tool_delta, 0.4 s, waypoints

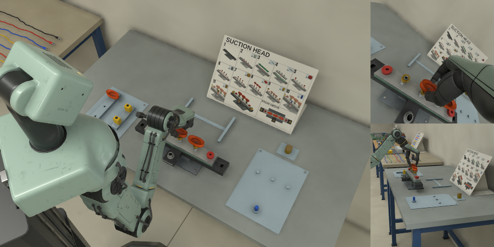R -64 1158 807, 1 100 0, 52 0 85, 12, tips 19 34 148, 21 76 150, 8 54 76, -13 51 67. Base. Camera 1326, -3 81 59, 100 4 0

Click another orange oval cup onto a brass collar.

R499500513500500500488t503525492i504476491m500500500r500500500 B500500500
